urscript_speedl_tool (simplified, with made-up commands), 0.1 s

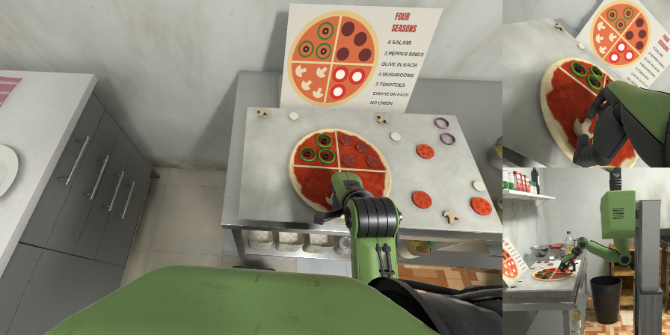R 216 608 228, 8 100 0, 11 -1 99, 18, tips 17 23 106, 17 68 108, 7 43 67, -10 41 60. Camera 1583, 0 88 47, 100 0 0

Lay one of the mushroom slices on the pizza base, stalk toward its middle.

speedl(in_tool([0.004, 0.006, 0.010, 0.00, 0.00, 0.00]), a=5)
rq_move(217)
set_thumb([0.000, 0.000, 0.000])
set_index([0.000, 0.000, 0.000])
set_middle([0.000, 0.000, 0.000])
set_ring([0.000, 0.000, 0.000])
